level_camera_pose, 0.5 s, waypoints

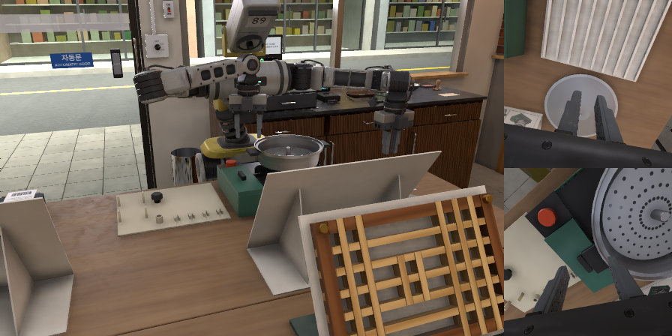R -14 362 1225, 0 100 -10, 100 -1 -7, 54. L 423 410 1206, 0 100 1, 94 0 34, 20. Base. Camera 564, 0 36 93, 100 1 0
R497591556500600490600499493054 L606603552500600501594500534020 B500500500

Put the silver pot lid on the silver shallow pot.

R458599549498600497585500447054 L612612537500600500591499540020
